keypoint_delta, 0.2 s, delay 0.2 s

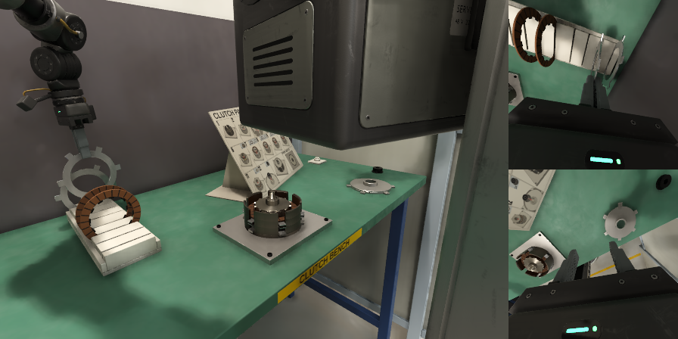R 258 86 811, 0 100 0, 90 0 43, 58. L -432 141 665, 7 100 2, -73 4 68, 2. Base. Camera 328, -1 29 96, 100 4 0

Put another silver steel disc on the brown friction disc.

R500500500 L509473497548494513545489525 B500500500
